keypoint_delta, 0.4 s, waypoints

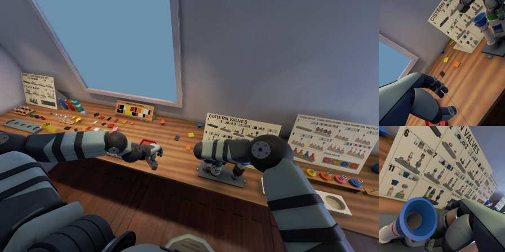R 158 631 358, -1 100 -1, 84 1 55, 50, tips 9 7 104, 17 70 105, 3 69 105, -11 64 102. L -160 560 346, 0 100 0, -36 0 -93, 28, tips 13 -19 105, 20 -59 105, 5 -60 105, -8 -34 55. Base. Head 16 44. Camera 753, 0 69 72, 100 0 0

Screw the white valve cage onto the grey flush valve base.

R500500501490500512512499490t500500500i501502500m501501500r500502500 L501500501501501504498501495t500500500i500500500m500499500r500500500 B500500500
